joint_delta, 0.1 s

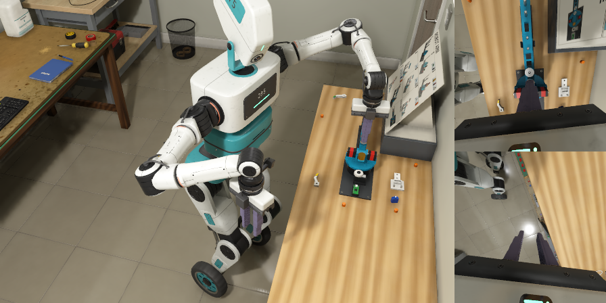R joints 109 75 -86 101 -80 110 -52, 399 -420 1064, 0 0 -100, 98 -17 0, 35. L joints 115 46 -112 101 -75 83 167, 465 232 981, 1 0 -100, 90 43 1, 0. Torso joints 356. Base. Camera 882 -1102 2110, -47 58 -67, 79 61 -4

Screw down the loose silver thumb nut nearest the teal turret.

R500499500498500500500500 L497499495499501494459501 B500500500
